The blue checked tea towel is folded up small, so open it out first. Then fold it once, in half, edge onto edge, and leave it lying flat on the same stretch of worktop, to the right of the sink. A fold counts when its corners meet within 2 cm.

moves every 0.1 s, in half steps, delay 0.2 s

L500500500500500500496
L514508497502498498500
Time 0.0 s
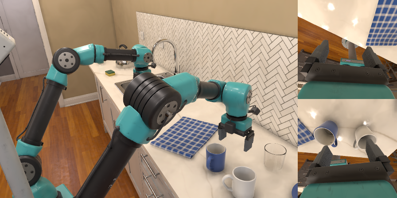C525 R568641445500600500565500424094 L483628564500600500565500424094

L537520491504498496494
L565532483508496493500
L585542478509494491493
L596550475511494489500
L600552474511494489493
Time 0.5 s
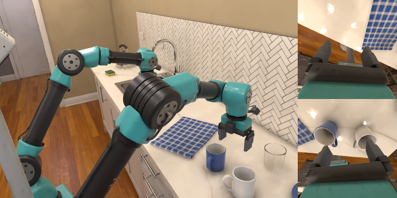C525 R568641445500600500565500424094 L495634561504600505567500426077

L602552474511494489500
L602552474511492489494
L602552472513492487500
L602550474513494487493
L602552474511494487500
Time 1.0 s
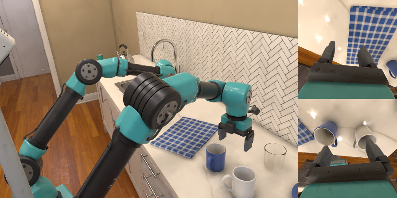C525 R568641445500600500565500424094 L523649554513598516572501431064

L602552474511492487493
L600552474513492489500
L600552472513494489496
L589546477511494489500
L573536483507496491500
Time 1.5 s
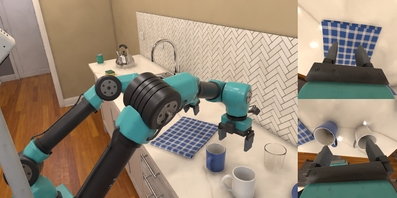C525 R568641445500600500565500424094 L551663546522594527577501436046

L547522488506498494500
L520510497
hold
hold
L502504498
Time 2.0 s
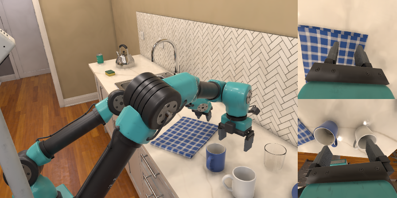C525 R568641445500600500565500424094 L561668543525591532578500438046

L518524493502498498500
L533546485
L531556486
L517548491502500500500
L508530497
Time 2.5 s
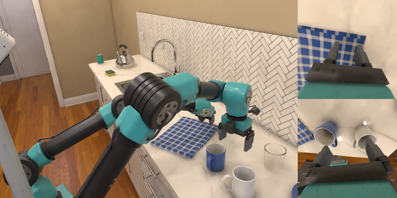C525 R568641445500600500565500424094 L566676541526591533579500438046

hold
hold
hold
L500506500500500500493
hold
hold
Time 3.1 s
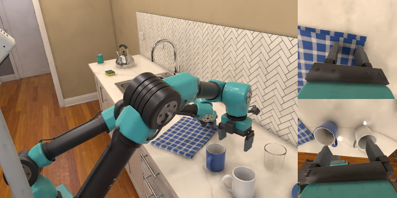C525 R568641445500600500565500424094 L567680541526591533579500438045

hold
hold
hold
L500506500500500502490
L500504500500500502490
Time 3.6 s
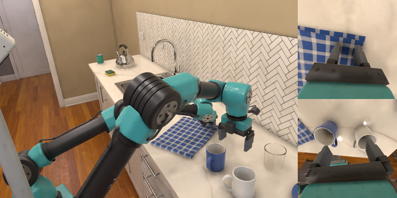C525 R568641445500600500565500424094 L567680541527591533579500438039

L498504500500500500490
L498504502500500500490
L498506502500498502490
L500504500500498502490
L500504500500500500490
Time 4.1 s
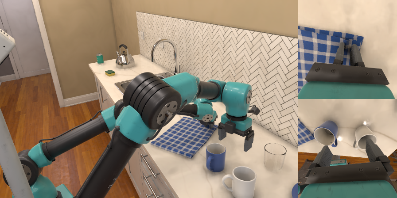C525 R568641445500600500565500424094 L567680541526591533579500439019

L500504500500500500494
L498506500500500500495
L498504500
hold
L500498500
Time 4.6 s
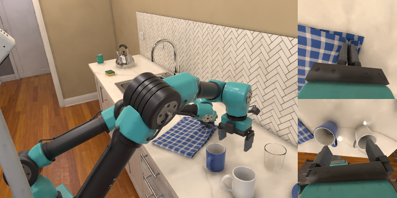C525 R568641445500600500565500424094 L567679541526591533579499439008

L500492500
L500484500
L500480500
L500486500
hold
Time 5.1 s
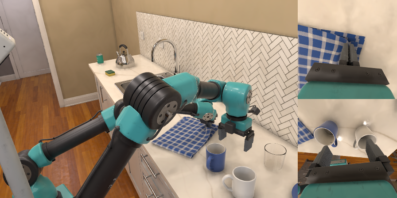C525 R568641445500600500565500424094 L567677541526591533579499439003

hold
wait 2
L484476499
L464454499
L446450498
L431470493
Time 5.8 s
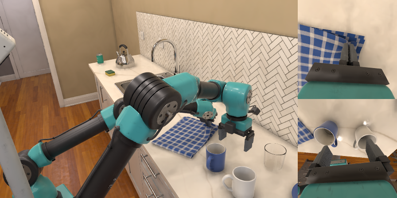C525 R568641445500600500565500424094 L565672541526591533579500439003

L419478492
L407494493
L397506492
L397514490
L403512489500500502514
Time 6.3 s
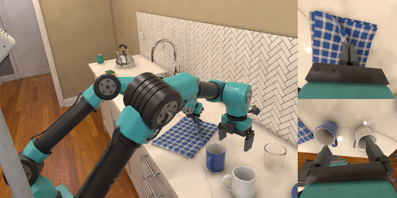C525 R568641445500600500565500424094 L543666539527590533579500439003

L427500491
L460482497498500500524
L502468502
L540462505500500502515
L581472508502500500500
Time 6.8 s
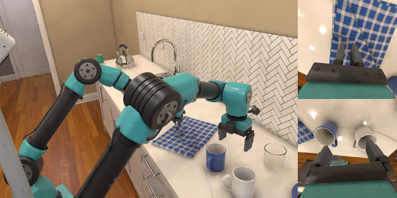C525 R568641445500600500565500424094 L524665537527591533579499439029

L607490510502500498505
L615516509504500498500
L611534508506500498500
L597538507506500498500
L575530504504500496500
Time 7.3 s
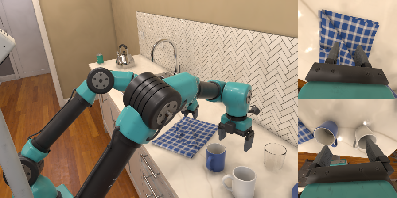C525 R568641445500600500565500424094 L549663539527590535579500438044

L544518505
L516508501502500498503
hold
L500500500
hold
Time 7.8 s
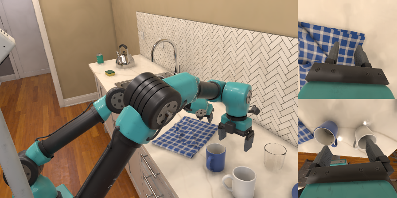C525 R568641445500600500565500424094 L563668540529588537579500439047

hold
L516514501502500500500
L532528502504500498496
L542540501506500496500
L540540503506500496500
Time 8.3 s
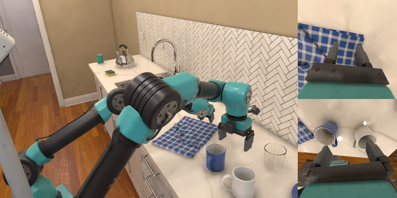C525 R568641445500600500565500424094 L566671540530588538579500438045

L528540502504500498500
L512530501
L504516502
hold
hold
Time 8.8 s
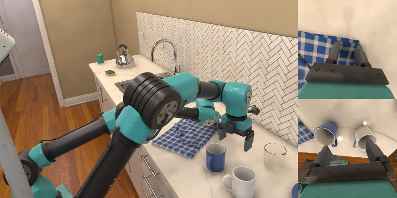C525 R568641445500600500565500424094 L572679541532586541579500439043

L500506500500500500492
hold
hold
hold
L500506500500500500490
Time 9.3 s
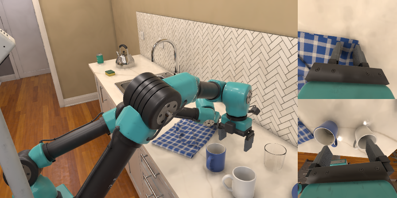C525 R568641445500600500565500424094 L572679541532586540579500439035

L500506500500500500490
L500504500500500502490
L500506500500500502490
L500506500500500500490
L498506500500500500492
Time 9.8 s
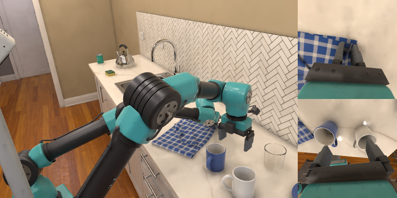C525 R568641445500600500565500424094 L573679541532586540579500439016

L498504500500500502493
L498506500
hold
hold
L500504500
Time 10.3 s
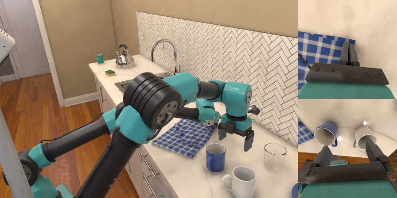C525 R568641445500600500565500424094 L572679541532586541579500438003

L500498500
L500494498
L500486498500500500495
L500480500
L500484500
hold
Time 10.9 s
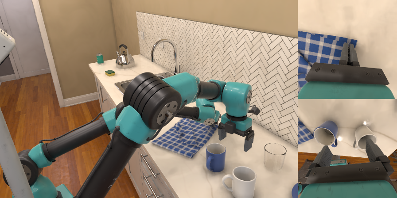C525 R568641445500600500565500424094 L572677541532586540579500439003

hold
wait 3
R501502510 L483476493500496500500
R500506522502498498495 L463450485500494500500
R499508538504498496500 L442428474500490500500
R502512554504496496493 L427426467500486500500
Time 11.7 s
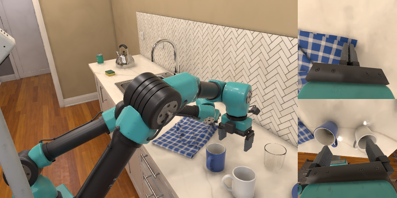C525 R568641447500600500565500424094 L570672539531586541580500440003

R501512572506496496500 L415424460500484500500
R503514588508494493494 L405432457498482502500
R503514594507494491500 L398436455498482502500
R503518600509494491493 L398438453498482500500
R504522608509494491500 L398442453498480500500
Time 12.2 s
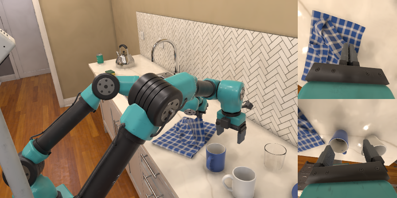C525 R569644466505600505569501427078 L547653530525586545587500452003

R503528616509492491493 L398448453500480502500
R503534622511492489500 L403456457500482502500
R503538622511492489493 L413464460498484502500
R503544620511492491500 L423474466498484502500
R503546620511492491494 L431482467500486500500
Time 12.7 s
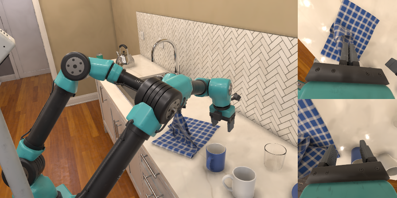C525 R570652496512598514573501432059 L520639518518585549594500467003

R503548620511494489500 L438490471500488500500
R503548616509494489496 L442492474498488502500
R503546600509494491500 L452494478498490502500
R504536576508494493500 L465496483500492500500
R503520544 L479498490
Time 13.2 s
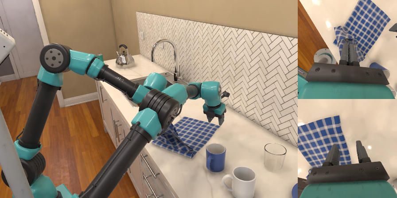C525 R570665529519595524578500437046 L502635510512586550598500478003

hold
R502498502502500498500 L500500498498500502500
hold
hold
hold
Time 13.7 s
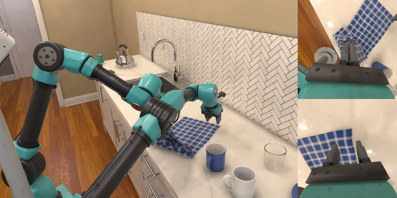C525 R571668537521594527579500439046 L498634508510586550598500480003

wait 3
R503516512500500500497
R504528524502500500496
R501522518
L500500500
hold
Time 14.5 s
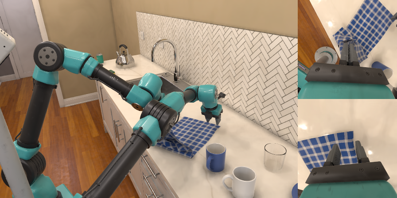C525 R571672540521594528579500439042 L498634508510586550598500480003

hold
hold
R500504500
R500508500
hold
hold
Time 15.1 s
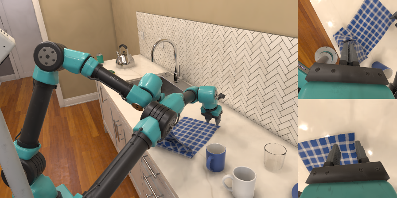C525 R571673540521594528579500439042 L498634508510586550598500480003

hold
R500504500
R500506500
hold
hold
hold
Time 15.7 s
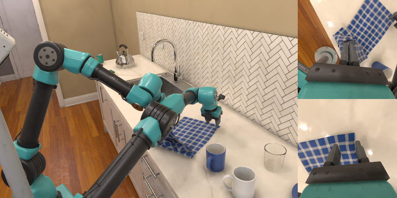C525 R571674540521594528579500439042 L498634508510586550598500480003

R500504500
R500506502
hold
R500502500
hold
hold
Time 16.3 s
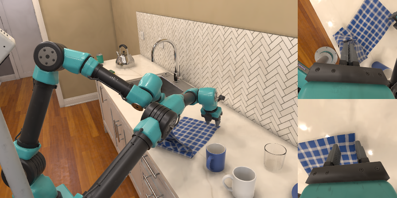C525 R571675540521594528579500439042 L498634508510586550598500480003

R500502500
R500506500
hold
hold
hold
R500504500
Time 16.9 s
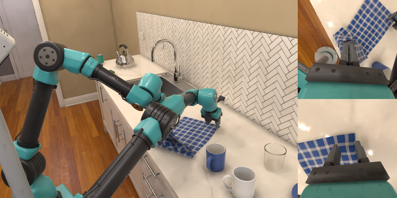C525 R571675540521594528579500439042 L498634508510586550598500480003

R500506500
hold
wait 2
R500504500
R500508500
hold
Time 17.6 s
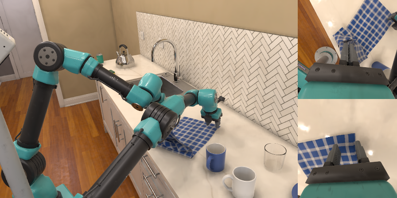C525 R571676540521594528579500439042 L498634508510586550598500480003

hold
hold
R500500500500500500493
hold
hold
